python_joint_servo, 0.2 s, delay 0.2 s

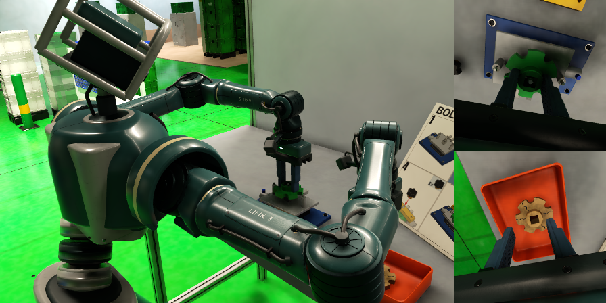R joints -33 89 45 118 -85 101 -62, 337 -420 93, 0 0 -100, 100 0 0, 47. L joints 103 -11 -95 71 -76 87 -98, 407 -143 91, 0 0 -100, -1 100 0, 33. Torso joints 306. Base. Camera -275 -760 555, 58 73 -37, 76 -64 -6
right.servo_j([-0.581, 1.561, 0.794, 2.051, -1.477, 1.765, -1.091])
right.gripper.move(0.047)
left.servo_j([1.797, -0.189, -1.650, 1.245, -1.318, 1.525, -1.716])
left.gripper.move(0.033)
torso.move(0.306)
base.move(0.000, 0.000, 0.000)

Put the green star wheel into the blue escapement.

left.servo_j([1.790, -0.188, -1.655, 1.252, -1.324, 1.516, -1.711])
left.gripper.move(0.000)
